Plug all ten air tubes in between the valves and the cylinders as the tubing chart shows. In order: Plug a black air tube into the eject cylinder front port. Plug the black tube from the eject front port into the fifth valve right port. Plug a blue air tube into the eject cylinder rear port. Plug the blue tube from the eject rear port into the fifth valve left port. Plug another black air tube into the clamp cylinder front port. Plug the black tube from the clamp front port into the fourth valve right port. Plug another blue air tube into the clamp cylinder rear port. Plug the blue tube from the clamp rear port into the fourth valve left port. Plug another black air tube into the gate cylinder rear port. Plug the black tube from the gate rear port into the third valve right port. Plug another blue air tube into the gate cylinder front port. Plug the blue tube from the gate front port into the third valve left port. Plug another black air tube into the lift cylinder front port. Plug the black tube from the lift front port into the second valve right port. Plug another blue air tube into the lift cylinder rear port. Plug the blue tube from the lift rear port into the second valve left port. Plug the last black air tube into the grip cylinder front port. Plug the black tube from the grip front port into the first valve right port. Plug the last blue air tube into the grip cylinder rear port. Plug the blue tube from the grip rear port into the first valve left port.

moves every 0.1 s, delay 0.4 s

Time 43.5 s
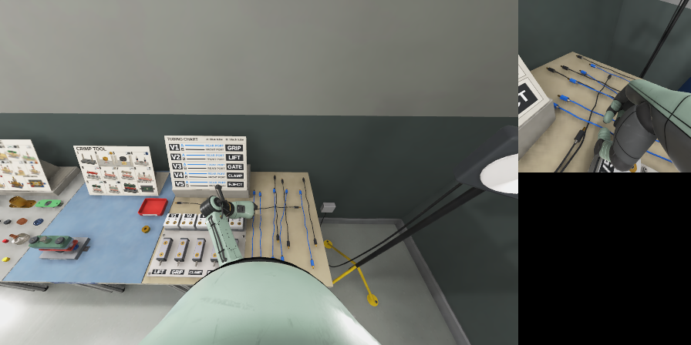C549 R484704365497594534600502505005t522539628i524574631m508552590r487548580e491663263 E500549

R499494500492484503500
R498493500492484503500
R499493501493484503500
R499493501494483503500
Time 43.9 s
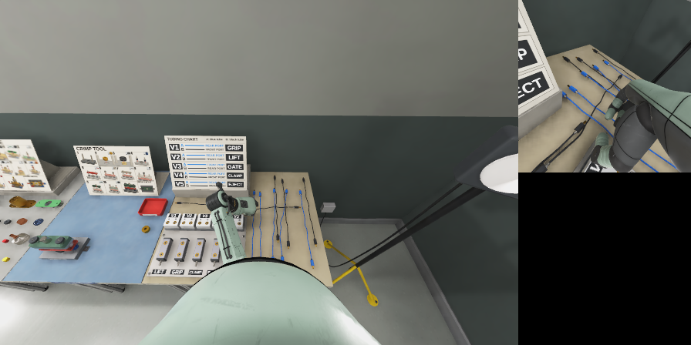C549 R483701365486597519597509524016t522532629i523581630m508552590r487548580e492663264 E500549

R499494501495483503500
R499494500495484502500
R498494500495484502500
R498495501496483502500
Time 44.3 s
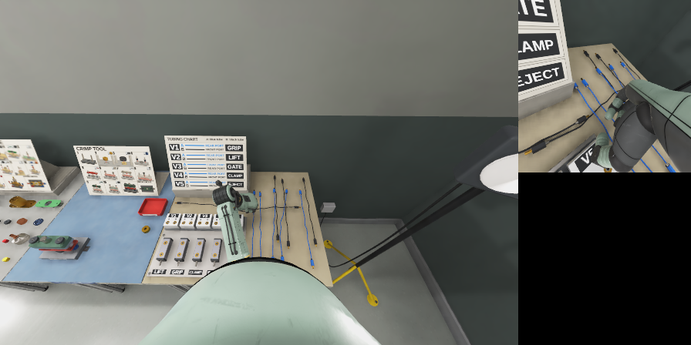C549 R482698364479598503587518546016t522532629i523581630m508552590r487548580e494663266 E500549

R499495501497483502500
R499494500497483502500
R498494500497483501500
R498494501497482501500
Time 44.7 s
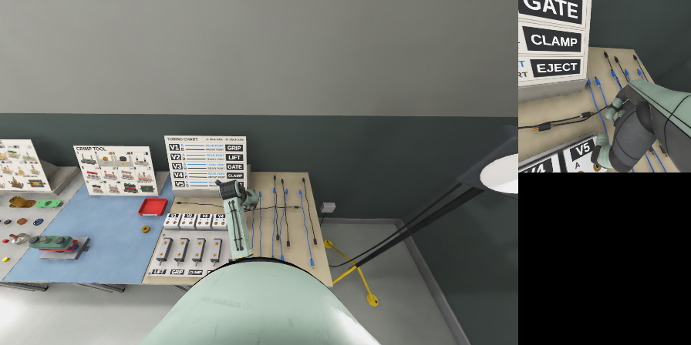C549 R481695364476597489572525565016t522532629i523581630m508552590r487548580e495662268 E500549

R499495501498482502500
R499495500499482502500
R499494500499483501500
R498494501499483501500
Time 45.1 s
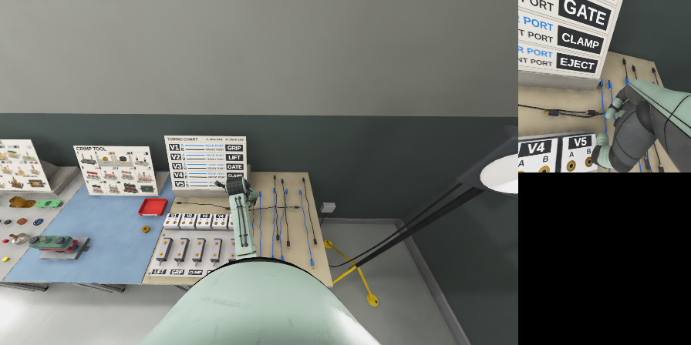C549 R480693363479595478551530580016t522532629i523581630m508552590r487548580e495662271 E500549

R498495501500482502500
R498496500500483502500
R498495500500483501500
R498495500501483501500
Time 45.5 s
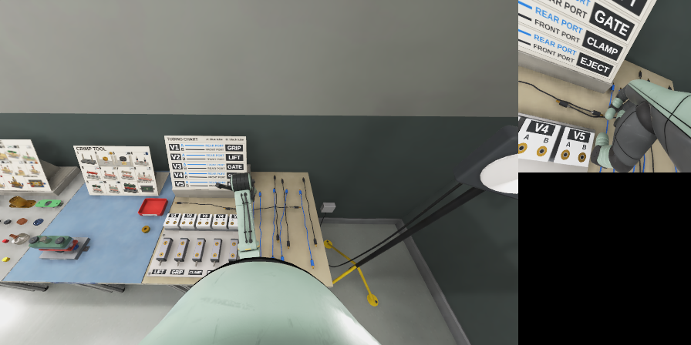C549 R480691363484594470527533591016t522532629i523581630m508552590r487548580e496661273 E500549

R498495501502483501500
R498495501502482501500
R498495500502482502500
R498495499502482502500
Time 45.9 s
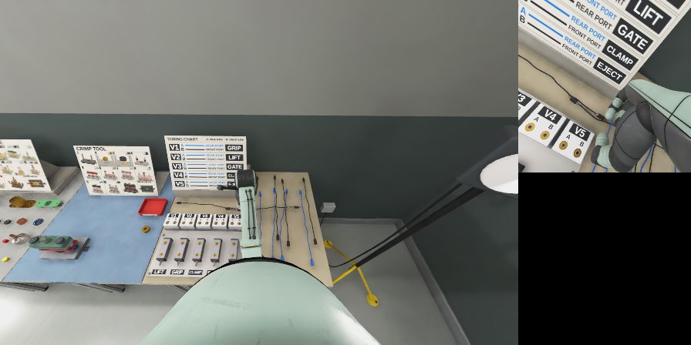C549 R479688363491594467500533594016t522532629i523581630m508552590r487548580e497660276 E500549

R498494499503483501500
R498495500503483501500
R498495500504483502500
R498495500504483502500
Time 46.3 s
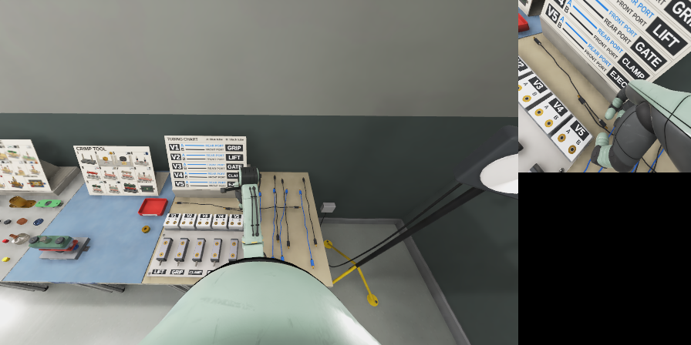C549 R479686364498595468474530592016t522532629i523581630m508552590r487548580e498660278 E500549

R498495500504483501500
R498495500505483501500
R498495500506483502500
R499495500506483502500
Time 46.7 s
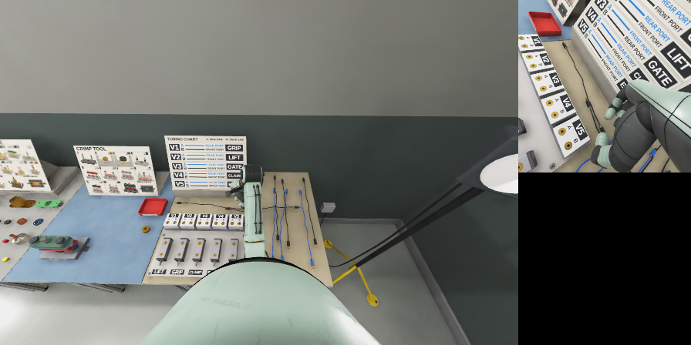C549 R478684364505596474449525583016t522532629i523581630m508552590r487548580e499659279 E500549

R499495499506484501500
R498495499506484501500
R498496499506484502500
R498495500507484502500
